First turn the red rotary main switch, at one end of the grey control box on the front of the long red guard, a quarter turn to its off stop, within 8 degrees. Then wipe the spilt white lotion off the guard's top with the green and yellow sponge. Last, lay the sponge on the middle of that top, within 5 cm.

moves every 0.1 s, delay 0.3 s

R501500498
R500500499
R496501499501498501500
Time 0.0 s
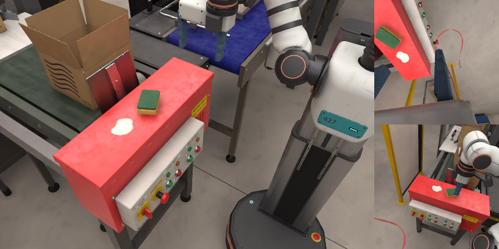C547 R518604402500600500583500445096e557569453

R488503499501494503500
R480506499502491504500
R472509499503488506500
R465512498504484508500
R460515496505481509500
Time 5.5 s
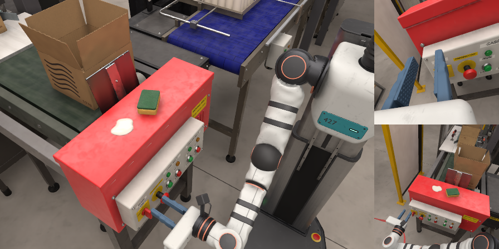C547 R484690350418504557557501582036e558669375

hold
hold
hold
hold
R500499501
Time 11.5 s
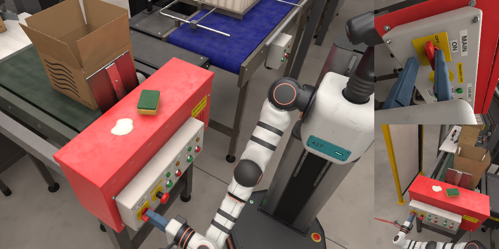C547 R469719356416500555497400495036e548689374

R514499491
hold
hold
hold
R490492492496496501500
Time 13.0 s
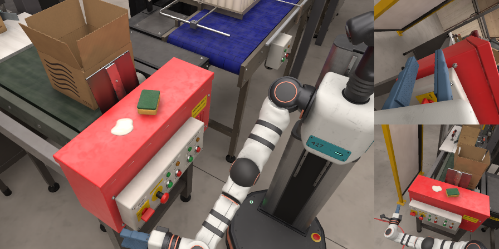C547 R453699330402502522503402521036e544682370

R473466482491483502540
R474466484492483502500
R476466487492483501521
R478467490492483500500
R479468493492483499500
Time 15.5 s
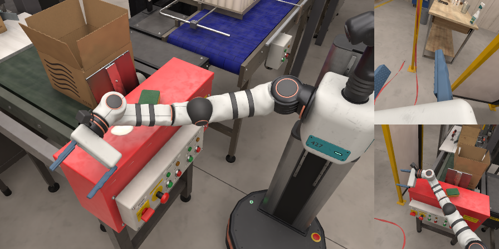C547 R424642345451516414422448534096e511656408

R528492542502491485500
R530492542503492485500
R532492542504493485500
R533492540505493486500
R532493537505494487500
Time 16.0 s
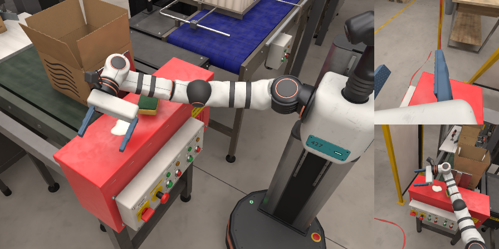C547 R437638369474529408406472518096e511651423

R527495529505495489500
R520496520504497492500
R511498509
hold
R503501499
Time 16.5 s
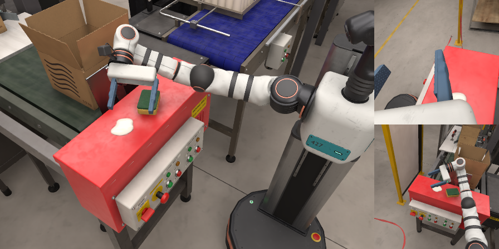C547 R452633388492541409400494506096e513645435

hold
hold
hold
R501503501501500499500
R500508504503501499500
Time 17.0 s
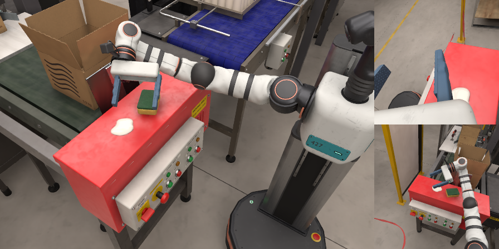C547 R453633390493542410400496506096e514644438

R500514509506502499500
R500519515510503498500
R500524521513504497500
R500528525516505496500
R501529529519505496500
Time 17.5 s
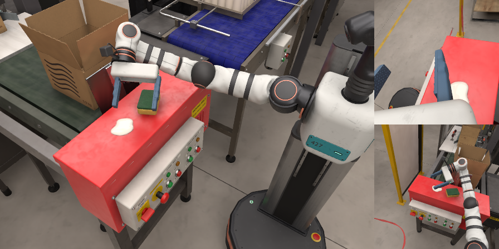C547 R452638393492548413400498508096e514644439

R503528534522505496500
R505525537524505495500e508484512
R507521538526504495500e508479510
R508516536527503496500e505478504
R509511534528502496500
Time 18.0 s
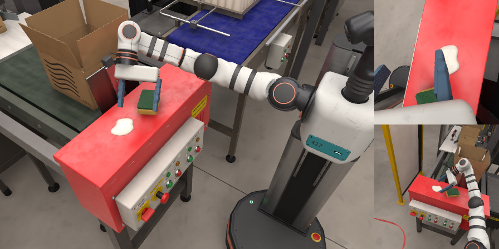C547 R451653409489575435401501517096e517640444

R509505530529501495500
R508500525529501495500
R507497519528499496500
R505496513526498496500
R504495508524497496500
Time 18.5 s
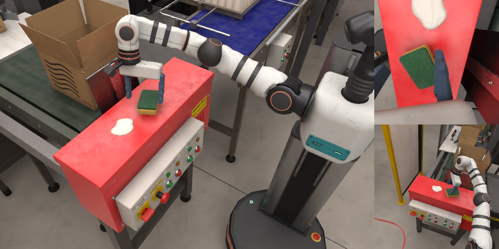C547 R455659430496599488402499521096e520625444

R504495504523496496500
R503495500520496496500
R502496497517497497500
R502498496514497497500
R502499497511497498500
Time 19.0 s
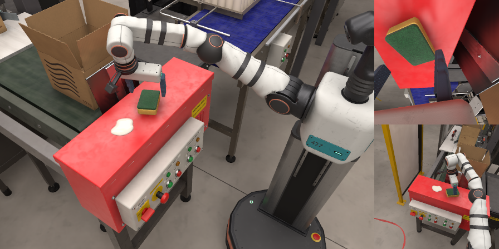C547 R456657434502595530401498514096e519617435

R502499497507498499500
R502499498504499499500
hold
hold
hold
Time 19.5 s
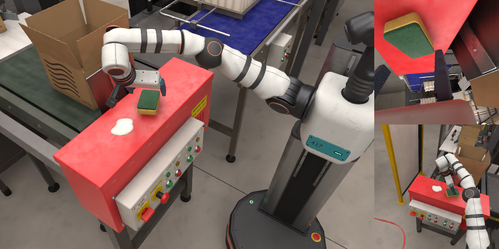C547 R456656432505587549400500509096e517615425

hold
hold
R503499500
hold
hold
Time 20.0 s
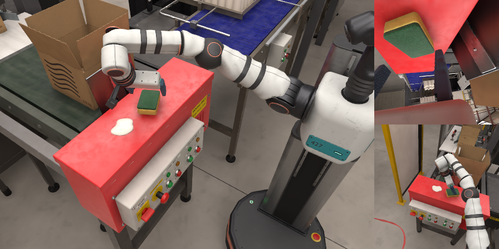C547 R456656432505586550400500509096e517615425

hold
R501520504
R500537509500499500500
R500533509
R503519505499499500476
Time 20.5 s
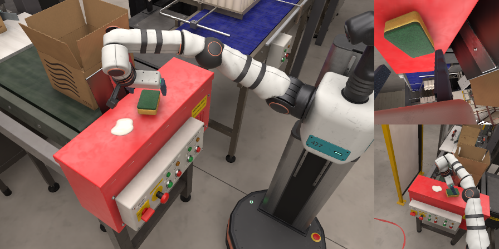C547 R457660433505586550400500509096e517616427

R509508501
R514501499500500500460
R515499499
R512500499
R507500499
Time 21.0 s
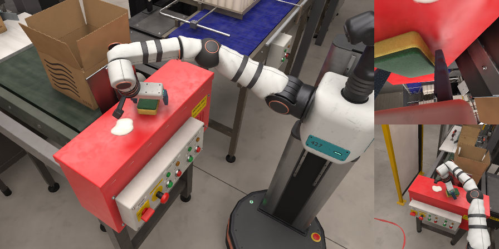C547 R458670436504587550400500508089e517620434

hold
hold
R502500500500500500490
R502500500500500500490
R502500500500500500490
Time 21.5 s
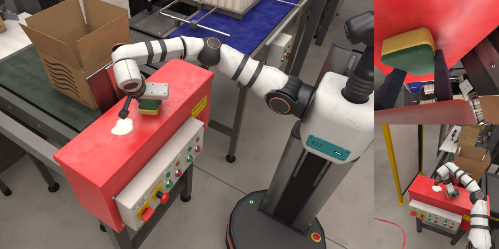C547 R462670435504587550400500508057e518622439

hold
R500499500
R501490500
R501481499
R502485499
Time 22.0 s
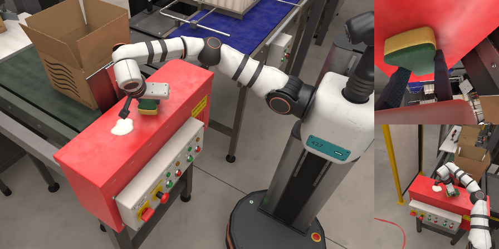C547 R462670435504587550400500508048e518623439

hold
R501499500
hold
hold
hold
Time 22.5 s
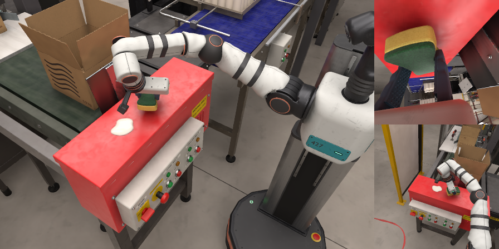C547 R462665435504587550400500508048e519620438

R499498496500495501500
R495497492500489501500
R494497489500484500500
R493497487500482500500
R492499486500482500500
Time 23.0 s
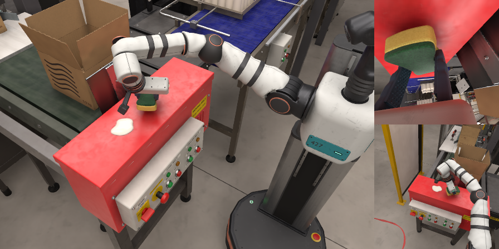C547 R461664434501587550400500502048e519619438

R492501485500481500500
R491502484500481500500
R491503484500482500500
R493503485500484500500
R495505488500487501500
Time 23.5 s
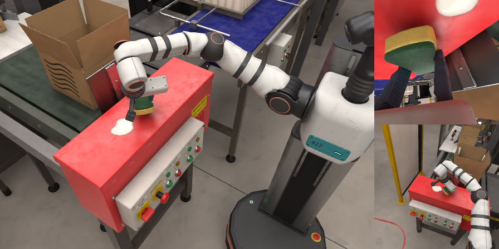C547 R456664426483587547406500465048e520617438

R497512493500493501500
R500517498
R501512500
hold
hold
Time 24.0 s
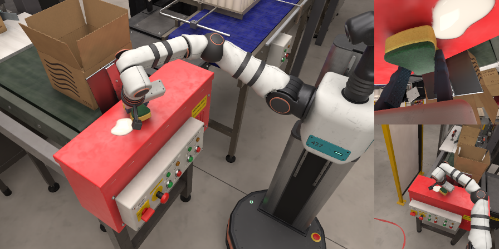C547 R453670421474586543415500448048e519620438

hold
R489502480499493500500
R477503459499487500500
R472503449500485500500
R471502448500484500500
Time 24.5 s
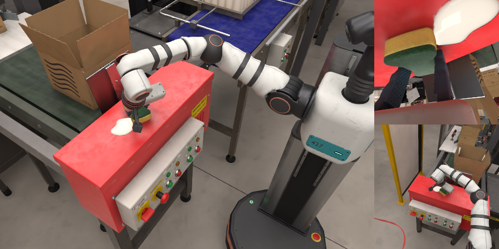C547 R452670420473587542416500446048e519620438

R471501449499484501500
R475501456498486501500
R495501491498497501500
R516501528498508502500
R527501548498514501500
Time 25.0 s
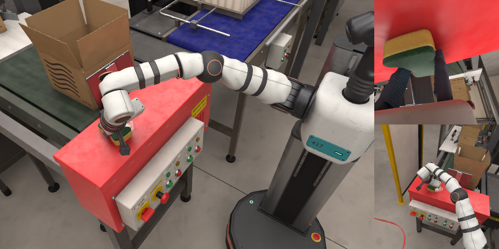C547 R437671393463587534435502424048e515619406

R530501552499515500500
R530501550500516500500
R526501541500514499500
R506502507501503499500
R485502472501492499500
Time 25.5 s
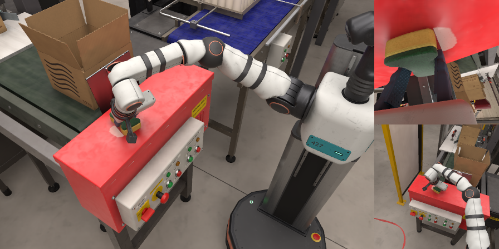C547 R447671412468587539422499438048e517614425

R475501452501487500500
R472501447500485500500
R471501449500484500500
R475501457499486501500
R495501491498497502500
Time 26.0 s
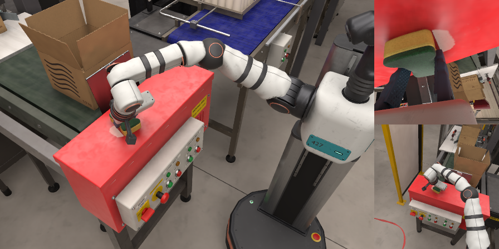C547 R443671405467587538426501433048e517614422

R517501529498509502500
R528500548499514501500
R531500552499515500500
R530501550500516499500
R526502541501514499500
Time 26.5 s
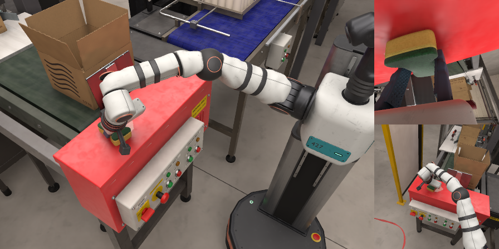C547 R441671400465586536429500430048e516615413

R506501507501503499500
R485501471501492499500
R475501453501487500500
R472501448500485500500
R471501450499484500500
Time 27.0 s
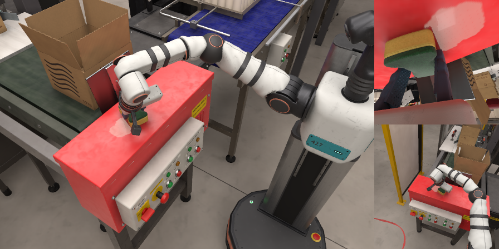C547 R449671416471587540419500441048e519617434

R475501457499486501500
R496501491499497502500
R517501528498509501500
R528500548498514500500
R531500552499515500500
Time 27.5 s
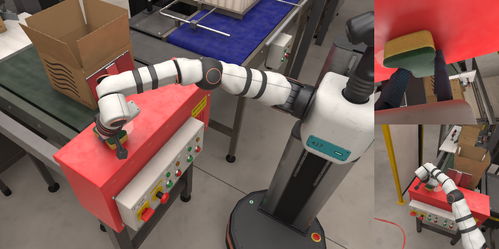C547 R436671392463586534435502424048e515619406

R530501550500516500500
R526501542501514500500
R506501507501503499500
R485501471501492499500
R475501452501487500500
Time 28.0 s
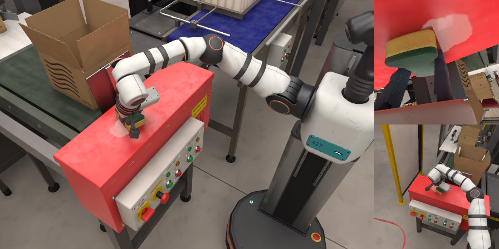C547 R450671416470587540419499442048e518616431

R472501448500485500500
R471501450499485500500
R476501458499486501500
R496501492499497502500
R517500529498509501500
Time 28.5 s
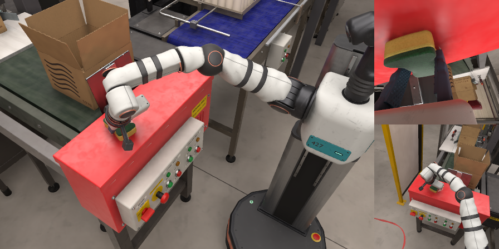C547 R439671397465587535431502427048e515616410

R528500548498514500500
R530500552499515500500
R530501550500516500500
R528501545501515500500
R518501527501509499500
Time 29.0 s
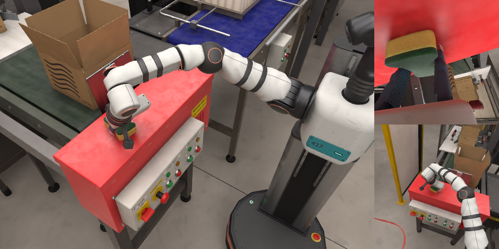C547 R445671409468587538423499436048e517614425

R508502509501504499500
hold
R502501500
hold
R503499502499502500500
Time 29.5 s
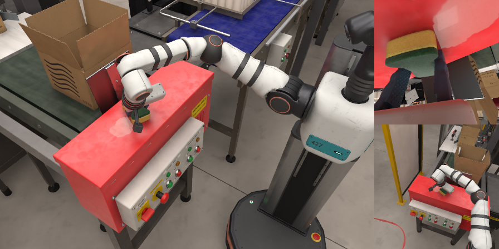C547 R452671421473587542416500446048e519621439

R504493505499505500500
R506490509500509500500
R508493511500513500500
R509497513500515500500
R509500514500514500500
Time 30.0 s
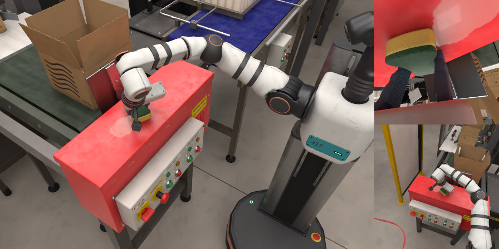C547 R454669423476587544412500453048e519620439

R508502512500513500500
R507504510500511500500
R506504506501507500500
R503502502501503500500
hold
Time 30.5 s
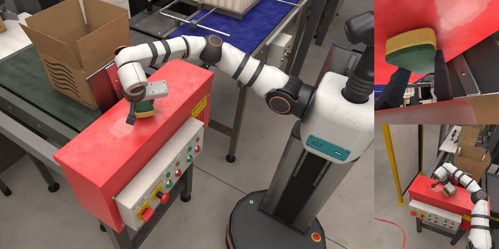C547 R457669429487587548403500475048e519621440

hold
hold
hold
R501500500
hold
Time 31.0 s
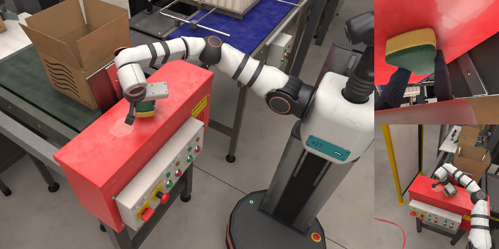C547 R458670430490586549402500479048e519622440

R501500500
hold
hold
R498500500500500500514
R496500499500500500530
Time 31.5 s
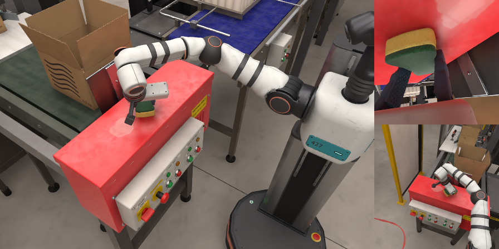C547 R458670430490586549402500479048e519622440

R497500499
hold
hold
R501499499500500500518
R496496498
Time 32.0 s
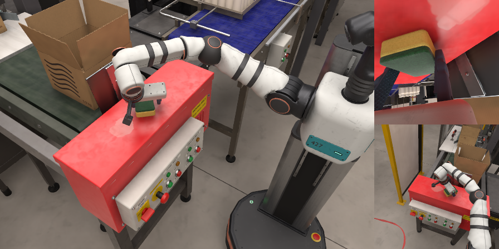C547 R456670430490586549402500480078e518621438

R491490497
R493477494
R499465492
R510456493
R519453496
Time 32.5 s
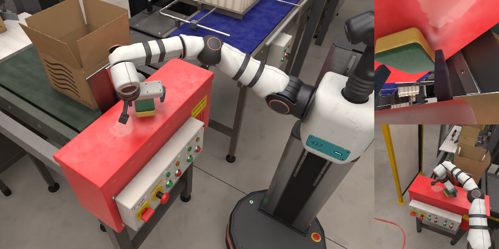C547 R453665429490586549402501480096e518616431

R519459499
R515469500
R508483500
hold
hold
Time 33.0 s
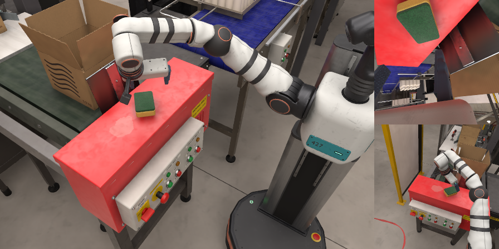C547 R459644427490587549402500479096e522608430

hold
R502499499
hold
hold
hold
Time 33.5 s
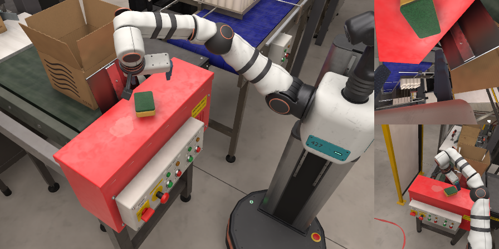C547 R460642427490586549402500479096e523607430

hold
hold
hold
hold
hold
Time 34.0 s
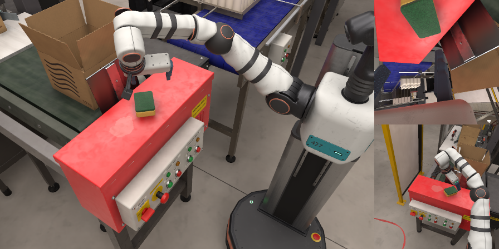C547 R460642427490586549402500480096e523606430

hold
hold
hold
hold
hold
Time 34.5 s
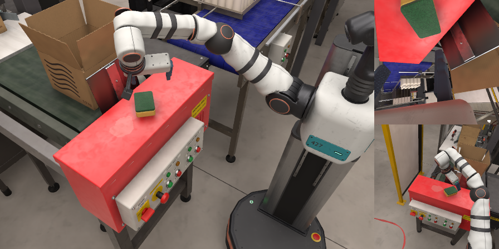C547 R460642427490586549402500480096e523606430

done
